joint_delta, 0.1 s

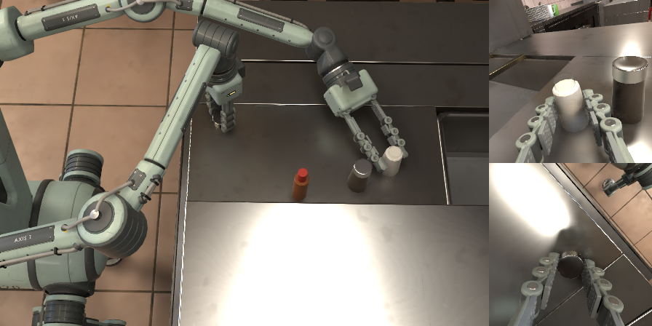R joints 109 -1 -88 64 -73 100 -147, 555 111 23, 0 0 -100, -55 83 0, 32. L joints 106 13 -140 38 -145 -43 90, 870 23 35, 52 -80 -30, -84 -54 0, 35. Torso joints 243. Camera 616 -558 1182, -1 44 -90, 100 2 0

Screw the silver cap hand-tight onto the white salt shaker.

R504498503495502505498468 L512512501526501511495490
